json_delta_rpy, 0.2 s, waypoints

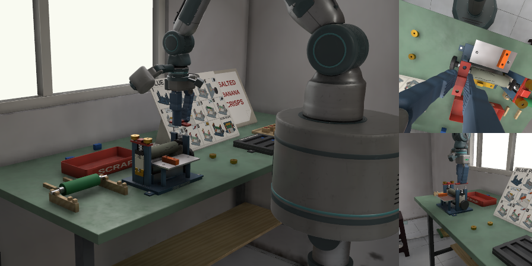R 530 12 177, -1 0 -100, 7 100 0, 19. Camera -431 1232 533, 57 -79 -24, -81 -59 2

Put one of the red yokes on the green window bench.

{"arm": {"position": {"x": 1.2, "y": -18.1, "z": 8.8}, "rotation": {"roll": 0.4, "pitch": -0.2, "yaw": 0.0}, "grip": 0.14}}
